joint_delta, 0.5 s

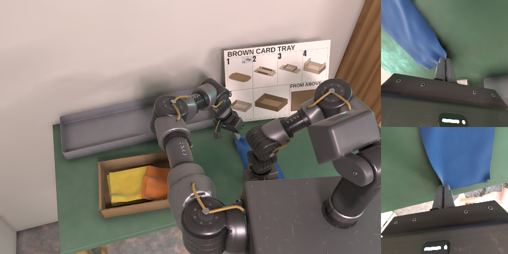R joints 89 -15 -118 96 -67 -4 9, 376 40 22, 2 -8 -100, 20 -98 9, 2. L joints 81 16 -107 65 -52 16 103, 607 90 26, -2 -39 -92, 63 71 -32, 2. Torso joints 805. Base. Camera -242 295 1203, 61 -2 -79, -6 -100 -2

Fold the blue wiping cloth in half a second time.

R495492501482504502493498 L498515495515511489475498 B500500500
